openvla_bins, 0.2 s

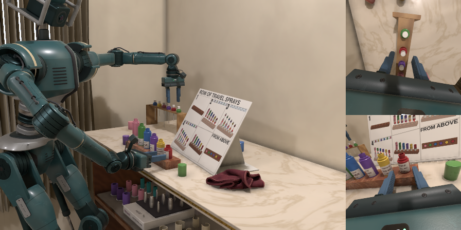R -55 156 1495, 77 -5 64, 63 15 -76, 45. L 3 -78 2021, 2 98 19, -91 10 -40, 44. Base. Camera 497, 0 -98 -20

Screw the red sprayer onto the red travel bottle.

138 126 135 128 128 128 104 128 149 134 128 128 128 102 128 128 128
